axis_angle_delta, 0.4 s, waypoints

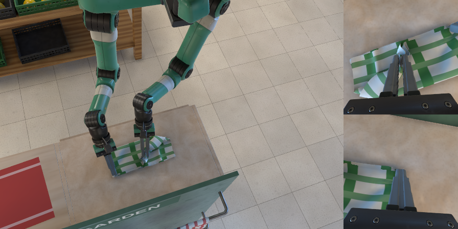R 391 -270 1158, 64 11 -76, 16 -99 0, 0. L 348 -128 1166, 53 -8 -85, -15 -99 0, 7. Base. Camera 810 -250 2488, -41 19 -89, 27 96 8

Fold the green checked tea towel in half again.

right position: 0.0 0.0 -0.2; rotation: -0.33 -0.94 0.10 0.2; gripper: 0.1
left position: -0.1 0.4 -0.1; rotation: -0.15 0.16 0.98 0.5; gripper: 3.8
base: 0.0 0.0 0.0
